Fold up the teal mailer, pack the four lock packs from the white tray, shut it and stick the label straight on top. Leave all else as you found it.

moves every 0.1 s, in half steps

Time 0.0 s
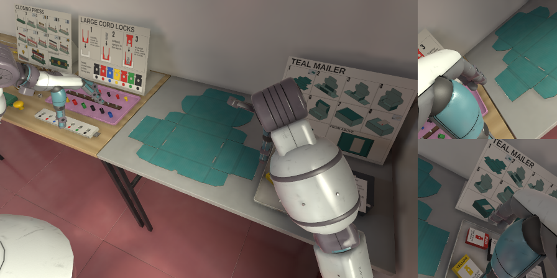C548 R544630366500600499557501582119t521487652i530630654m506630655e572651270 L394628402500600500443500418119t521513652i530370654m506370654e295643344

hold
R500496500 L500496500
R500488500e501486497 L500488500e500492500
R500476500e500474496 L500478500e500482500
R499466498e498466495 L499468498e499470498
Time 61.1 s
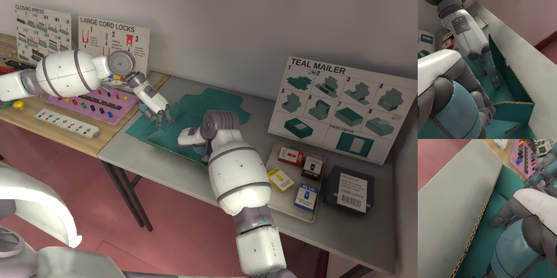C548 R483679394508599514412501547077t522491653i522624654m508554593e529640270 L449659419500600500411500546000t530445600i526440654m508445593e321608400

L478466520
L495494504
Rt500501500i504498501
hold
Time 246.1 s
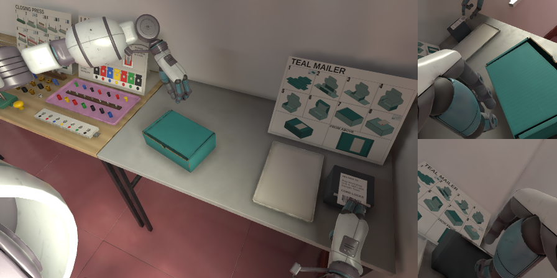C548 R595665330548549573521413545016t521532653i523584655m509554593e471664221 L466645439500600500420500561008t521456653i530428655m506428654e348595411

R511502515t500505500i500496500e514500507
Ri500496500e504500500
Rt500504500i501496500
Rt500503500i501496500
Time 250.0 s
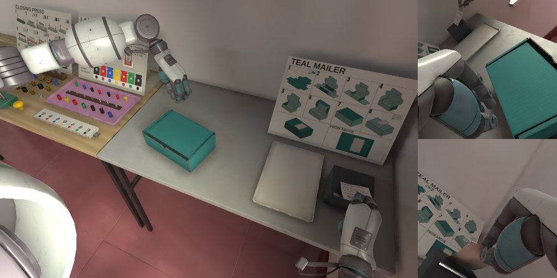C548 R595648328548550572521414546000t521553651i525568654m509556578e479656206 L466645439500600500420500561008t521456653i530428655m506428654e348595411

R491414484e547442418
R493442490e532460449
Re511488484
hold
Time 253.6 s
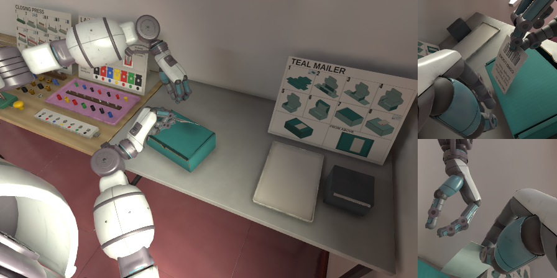C548 R464644405564549560530413539000t521553652i525568654m509556578e468669258 L466645439500600500420500561008t521456653i530428655m506428654e348595411

R488546483e512498482
R485544480e500500474
R485542480
R488542481500500500500
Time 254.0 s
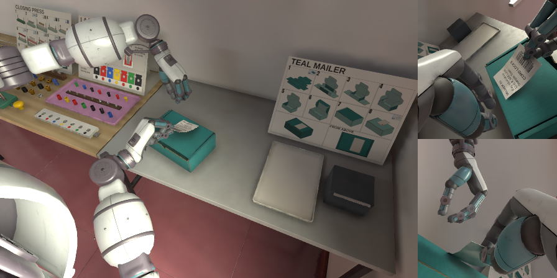C548 R461654401563550559530413540000t521553652i525568654m509556578e469669254 L466645439500600500420500561008t521456653i530428655m506428654e348595411

R493526488
hold
R500500500
hold
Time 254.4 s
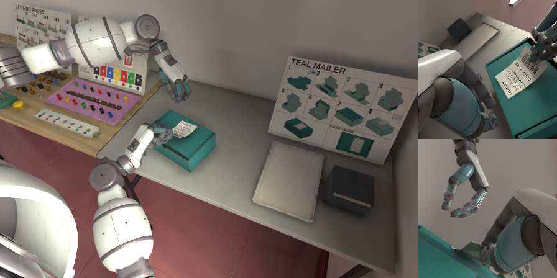C548 R461657399563549560530413540000t521553652i525568654m509556578e469669252 L466645439500600500420500561008t521456653i530428655m506428654e348595411

Rt503507498
R499500503502502504500
R496500506505506507500
R495502509508508509500
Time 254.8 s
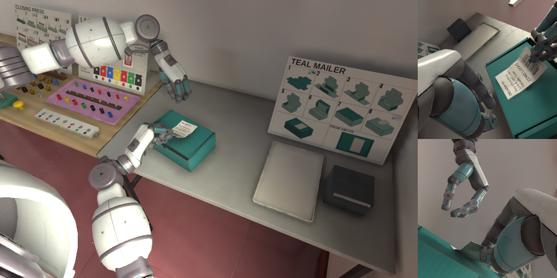C548 R460657400563550559533413538000t522553652i525568654m509556578e467669253 L466645439500600500420500561008t521456653i530428655m506428654e348595411

R496502511509510511500
R497502508508508509500
hold
hold
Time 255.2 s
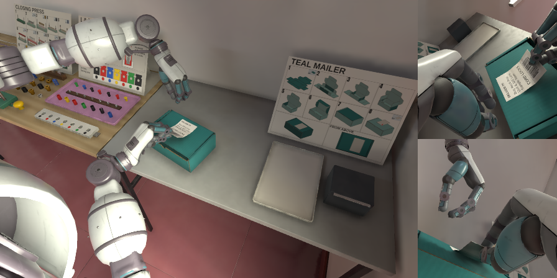C548 R460657401563550559540414531000t522553652i525568654m509556578e463670256 L466645439500600500420500561008t521456653i530428655m506428654e348595411

R500500500
hold
L502502495
L515512469
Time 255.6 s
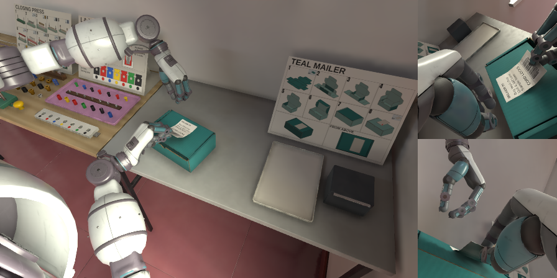C548 R460657401563550559540414531000t522553652i525568654m509556578e463670256 L466645438500600500420500560008t521456653i530428655m506428654e348595411

L529522441e502512495
L536530423
L536528423
L529536433
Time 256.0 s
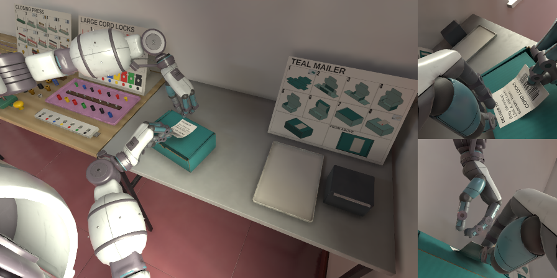C548 R460657401563550559540414531000t522553652i525568654m509556578e463670256 L474651424500600500420500561008t521456653i530428655m506428654e349599410

L520540450
L508542473
L501540487
L499532498
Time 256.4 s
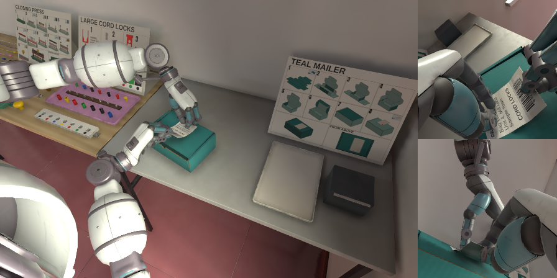C548 R460657401563550559540414531000t522553652i525568654m509556578e463670256 L475659418500600500420500561008t521456653i530428655m506428654e350604408

L499524498
L498518501
hold
hold
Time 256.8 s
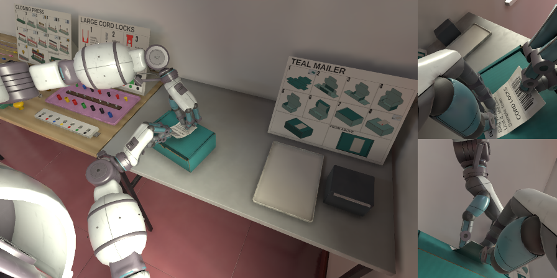C548 R459658401563550559540414531000t522553652i525568654m509556578e463670256 L475660418500600500420500561007t521456653i530428654m506428654e350604407

hold
hold
Lt500501501
hold
R502498505 Lm500499501
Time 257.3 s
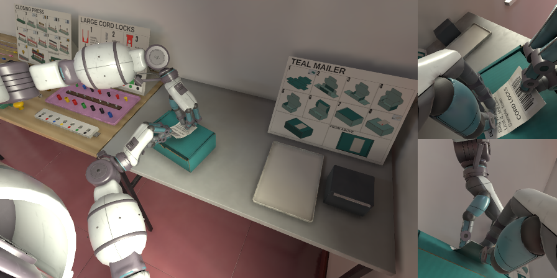C548 R459658401563550559540414531000t522553652i525568654m509556578e463670256 L475660418500600500420500561007t522455653i530428655m506428654e350604407

hold
hold
hold
R504496505t502504499i501496499
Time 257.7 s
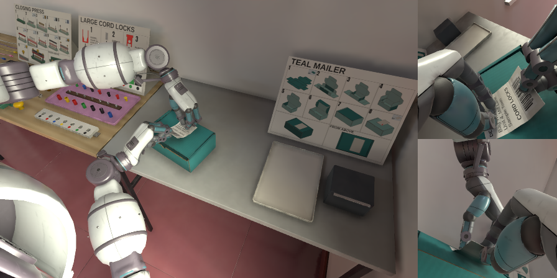C548 R460657401563550559540414531000t522553652i525568654m509556578e463670256 L475660418500600500420499560007t522455653i530428655m506428654e350604407

R505490507t500501500i500499500 Lt499502501
R508488508t500499500i500501500
R508488508t500500499i500499500
R510490507t500500499i500500499
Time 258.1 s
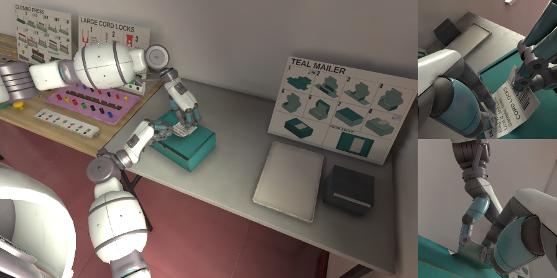C548 R460655402563550559540414531000t522552652i525570654m509556578e463670257 L475660418500600500420500560006t522455653i530428655m506428655e350604407

R508488508t500499500 Lt499503500
R508488508t499496501i499504500
R508486508t499494501m500500502
R510488507t499489501i499507501e508500509 Lt499503501
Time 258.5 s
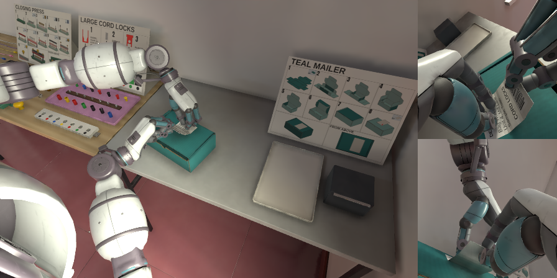C548 R462653403563550559540414531000t522548652i524572654m509556579e463670258 L475660418500600500420500560007t522456653i530428655m506429654e350604407

R510488507t499484500i499509500m500499508e508500509 Le497502499
R509490505t499481500i499511500m500499505e505500507 Lm499498501
R507488506t498479500i498512500m500497506e501498506
Rt498480499i498511500m500498505e502500504
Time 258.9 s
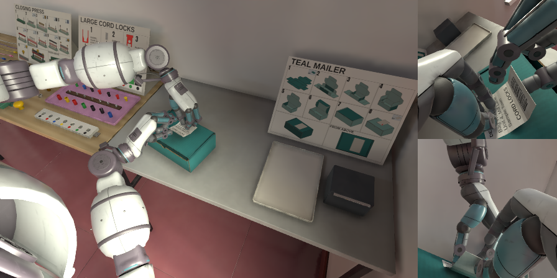C548 R463650404563550559540414531022t522527653i523585654m509554586e464670259 L475660418500600500420499560007t521455653i530428655m505428654e350604408

R501498502t498482499i499511500
R492508491t499484498i499511500m500502505 Lt499504501m500498501
R484508479t500486499i500511500
R475504463t501489499i500511500 Lm501498501
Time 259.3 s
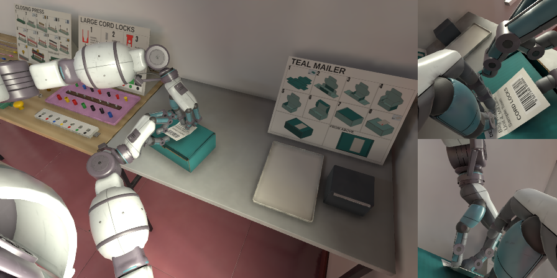C548 R462650402563550559540414531051t521506651i521599655m509554592e464670258 L475660418500600500420499561007t521456653i530428655m505428654e350604408

R475490452t501502502i500507500
R491468439t500508502i500502500e503498453
R513446429e518494446
R526434421e524492441
